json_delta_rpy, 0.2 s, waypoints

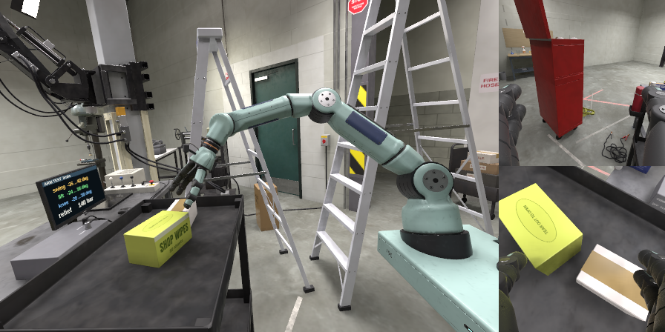R 845 -267 1192, 56 28 -78, 47 -88 2, 148, tips 0 -86 177, 15 85 178, -15 85 178. L 393 489 1390, 97 21 -7, 22 -97 8, 152, tips 0 92 177, 15 -91 178, -15 -91 178. Camera 612 491 1435, 0 -98 -21, -100 2 -7

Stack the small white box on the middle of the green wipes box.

{"right": {"position": {"x": -6.5, "y": -21.6, "z": -1.8}, "rotation": {"roll": -0.4, "pitch": 1.6, "yaw": -8.8}, "thumb": {"thumb_x": 0.0, "thumb_y": 0.9, "thumb_z": 0.1}, "index": {"index_x": 0.0, "index_y": -0.2, "index_z": 0.1}, "middle": {"middle_x": 0.0, "middle_y": 0.1, "middle_z": 0.1}}, "left": {"position": {"x": -0.2, "y": 0.0, "z": 0.1}}}
